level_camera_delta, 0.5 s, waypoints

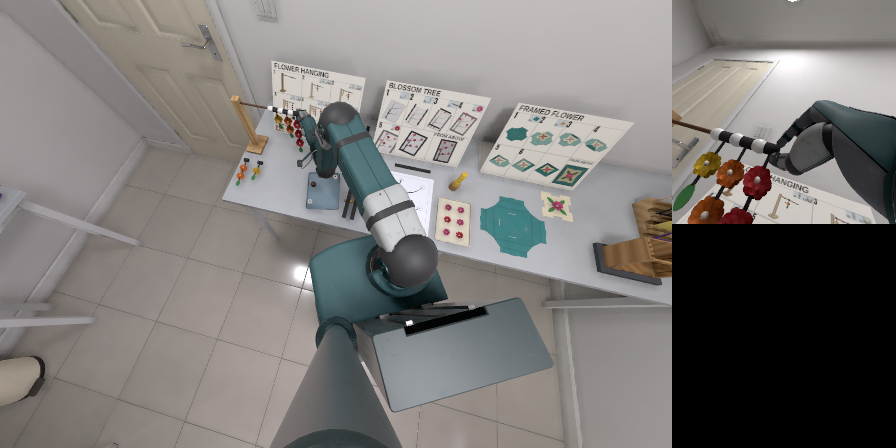R -146 663 718, -48 15 87, 5 -98 20, 4, tips 15 33 124, 16 60 125, 7 44 63. Base. Camera 915, 0 93 36, 100 0 0

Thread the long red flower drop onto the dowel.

R486500505500498500496t501510497i502493498m500500500 B500500500
